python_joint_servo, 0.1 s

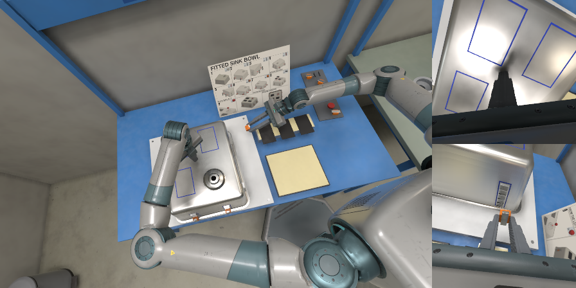R joints 62 31 -84 103 66 -34 -8, 612 71 95, 25 76 -60, 97 -25 8, 23. L joints 77 59 -74 103 84 -96 59, 580 388 186, 0 0 -100, 28 -96 0, 0. Torso joints 815. Base. Camera 221 351 1018, 40 -9 -91, -49 -86 -13
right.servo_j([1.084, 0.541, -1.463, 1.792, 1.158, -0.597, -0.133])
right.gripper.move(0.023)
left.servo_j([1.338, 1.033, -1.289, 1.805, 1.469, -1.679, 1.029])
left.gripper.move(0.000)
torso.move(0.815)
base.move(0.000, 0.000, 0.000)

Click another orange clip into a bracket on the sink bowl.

right.servo_j([1.048, 0.466, -1.429, 1.754, 1.126, -0.582, -0.045])
right.gripper.move(0.000)
left.servo_j([1.312, 1.032, -1.301, 1.803, 1.456, -1.649, 1.028])
torso.move(0.814)
